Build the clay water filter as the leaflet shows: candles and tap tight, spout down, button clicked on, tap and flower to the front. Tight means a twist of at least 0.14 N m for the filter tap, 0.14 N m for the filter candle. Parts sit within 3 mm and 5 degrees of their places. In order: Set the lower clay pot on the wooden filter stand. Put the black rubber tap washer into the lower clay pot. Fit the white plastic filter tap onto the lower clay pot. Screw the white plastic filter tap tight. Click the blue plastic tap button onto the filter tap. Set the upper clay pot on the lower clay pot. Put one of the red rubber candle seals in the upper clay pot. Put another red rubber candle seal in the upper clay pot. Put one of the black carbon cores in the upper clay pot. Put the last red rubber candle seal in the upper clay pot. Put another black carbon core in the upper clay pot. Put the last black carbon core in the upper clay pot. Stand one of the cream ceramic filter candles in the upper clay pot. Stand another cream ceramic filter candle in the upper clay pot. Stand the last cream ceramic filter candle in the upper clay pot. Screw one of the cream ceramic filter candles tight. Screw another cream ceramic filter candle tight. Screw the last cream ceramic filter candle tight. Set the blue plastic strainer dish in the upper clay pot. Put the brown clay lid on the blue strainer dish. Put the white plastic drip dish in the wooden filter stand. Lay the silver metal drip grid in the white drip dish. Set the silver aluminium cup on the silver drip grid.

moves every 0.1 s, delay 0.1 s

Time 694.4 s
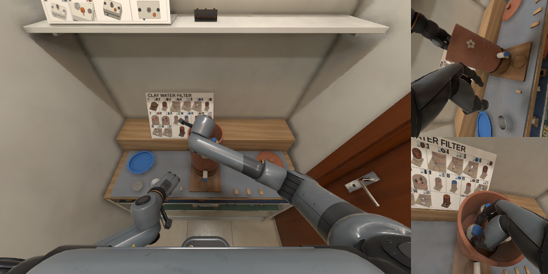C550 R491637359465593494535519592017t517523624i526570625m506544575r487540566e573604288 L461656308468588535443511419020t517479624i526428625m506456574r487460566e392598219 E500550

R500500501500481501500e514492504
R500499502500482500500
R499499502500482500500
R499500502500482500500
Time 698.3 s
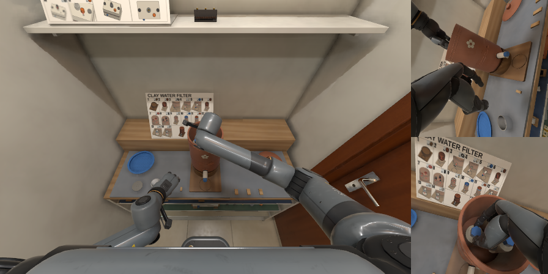C550 R491636359465593491525518595010t514525624i525559626m506544566r487541558e574603288 L461657308468588535443511419020t517479624i526428625m506456574r487460566e392598219 E500550

R499503497498519500500
R499503497499517500500
R498503497499513499500
R498503498498508499500
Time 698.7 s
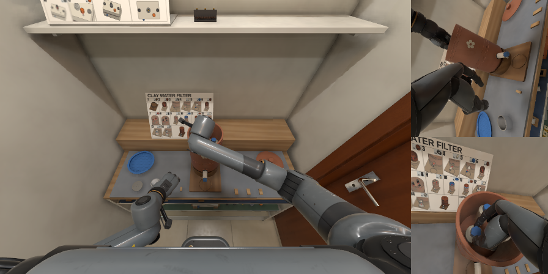C550 R491636359464593501548518586010t514525624i525559626m506544563r486542556e569605287 L461657308468588535443511419020t517479624i526428625m506456574r487460566e392598219 E500550

hold
hold
Rt505513497i499484494m500501500
Rt502505499i500495498m500501500
Rt500499500i500501500m500499500
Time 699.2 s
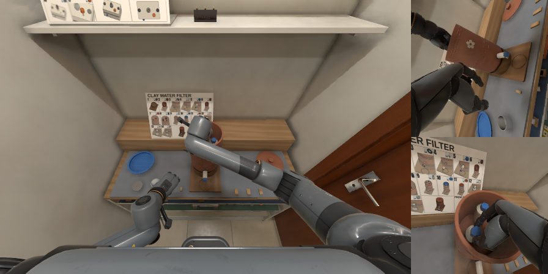C550 R491636359464593502552518583012t514524624i525560626m506544563r486542556e568605287 L461657308468588535443511419020t517479624i526428625m506456574r487460566e392598219 E500550

Rt500499500i500502500m500499500
Rt500498500i500502500
Rt500497500i500502500
Rt501495500i501507500m500500502r500499502
Rt502496500i501512499m500500506r500499505
Rt502499500m500499507r500498507
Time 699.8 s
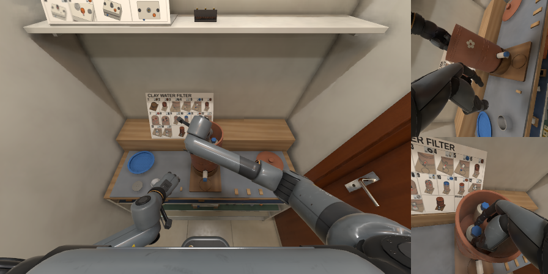C550 R491637359464593501552519583019t515519624i525567626m506544566r487541558e568605287 L461657308468588535443511419020t517479624i526428625m506456574r487460566e392598219 E500550

Rt502502500i501507499m500499507r500499506
R500499500t502503500i500499500m500500506r500499505
R501499500500496500500t501503500i500497500m500501504
R501499501500490500500r500500502
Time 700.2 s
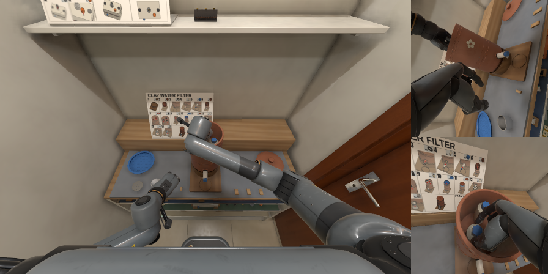C550 R491637358464593500550519584019t517522624i526571625m506543574r487540565e568605287 L461657308468588535443511419020t517479624i526428625m506456574r487460566e392598219 E500550

R500500501500486501500i500498500
R500500502500483501500
R501500502500482500500e515493503
R501499502501482500500e515492504
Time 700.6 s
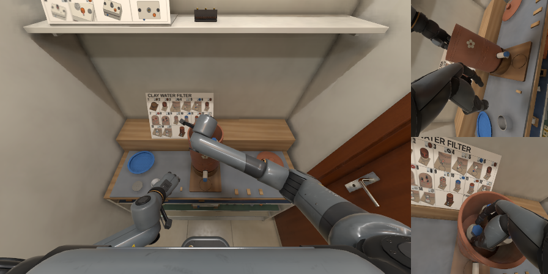C550 R491637359465593491528520594017t517523624i526569625m506544574r487540566e574603288 L461657308468588535443511419020t517479624i526428625m506456574r487460566e392598219 E500550

R499499501500481500500
R499499501500481500500t500501500
R500500502500482501500
R500500502500482501500
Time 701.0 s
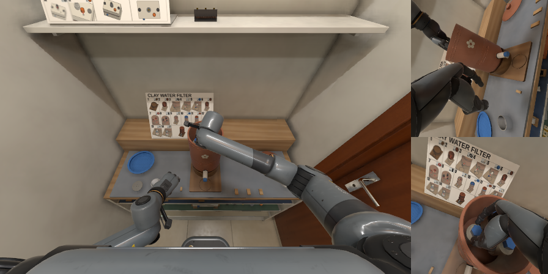C550 R491637359469593482500519598017t517523624i526569625m506544574r487540566e578600290 L461656308468588535443511419020t517479624i526428625m506456574r487460566e392598219 E500550

R500500502500482500500
R500499502500482500500
R499500502500482500500
R499500502500481500500
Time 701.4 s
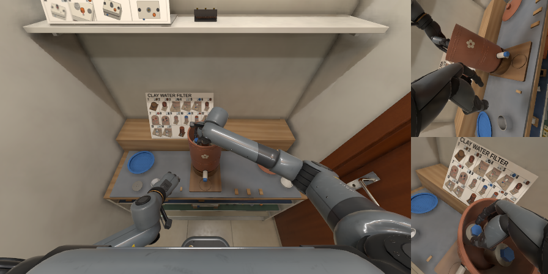C550 R491637359476593474473519594017t517523624i526569625m506544574r487540566e580596292 L461656308468588535443511419020t517479624i526428625m506456574r487460566e392598219 E500550

R499500502500481500500
R499499501500483501500
R499499501500486501500
R500500500500490500500
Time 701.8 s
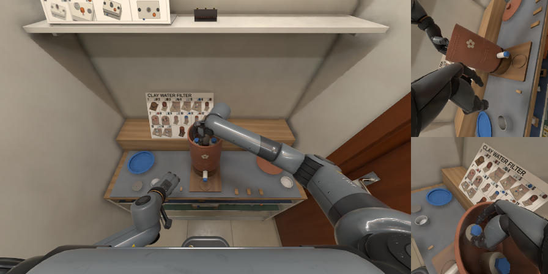C550 R491637360483593469449519584017t517523624i526569625m506544574r487540566e581592295 L461656308468588535443511419020t517479624i526428625m506456574r487460566e392598219 E500550

R500500500500495500500
hold
hold
Rt500503500i500497500
Rt500506500i500495500
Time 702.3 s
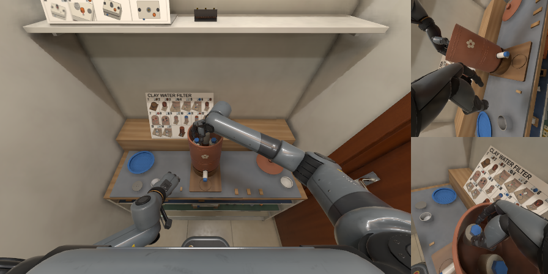C550 R491637360484593468446519582016t517524624i525569625m506544574r487540566e580592295 L461656308468588535443511419020t517479624i526428625m506456574r487460566e392598219 E500550

Ri500495500
Rt500500499
Rt501506498i500494498
Rt501512497i499488496m500500497r500500497
Rt501510498i499491497
Rt501510498i499491497m500500497r500500497
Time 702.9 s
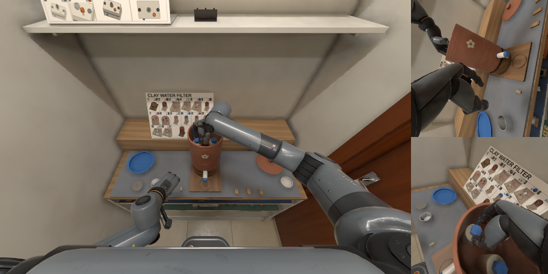C550 R491637360484593468446519582012t516526623i525564624m506544573r487540565e581592295 L461656308468588535443511419020t517479624i526428625m506456574r487460566e392598219 E500550

Rt501511497i499491497m500500497r500500497
R500501500499504499500t501512497i499490497m500500497r500500497
R501501500499510499500t502513497i499489497m500500497r500500497e502501498
R501501499500514500500t502514497i499488497m500500497r500501498
